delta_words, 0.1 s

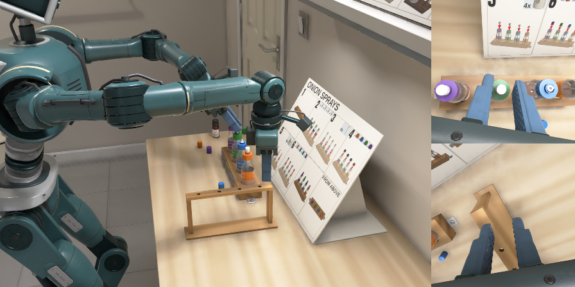R 95 557 983, 0 100 0, -9 0 -100, 24. L 38 575 1298, 56 83 -3, -5 0 -100, 24. Base. Camera 1575, -2 44 90, 100 4 0

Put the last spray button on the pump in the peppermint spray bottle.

R right 0 tipaway 0 L left 1 up 14 tipaway 1 tipleft 7 B500500500
